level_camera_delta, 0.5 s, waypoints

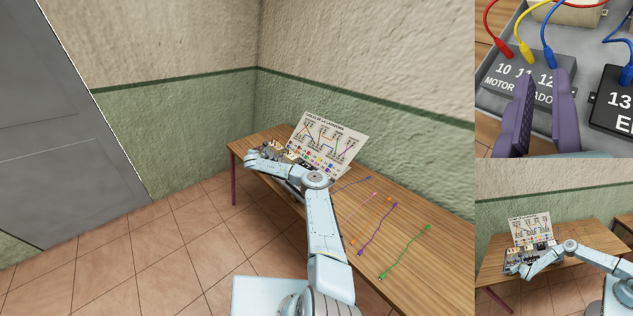R 168 629 790, 48 33 82, 86 0 -51, 16. Base. Camera 743, 0 65 76, 100 0 0

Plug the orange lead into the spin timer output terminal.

R514444460481504512504 B500500500
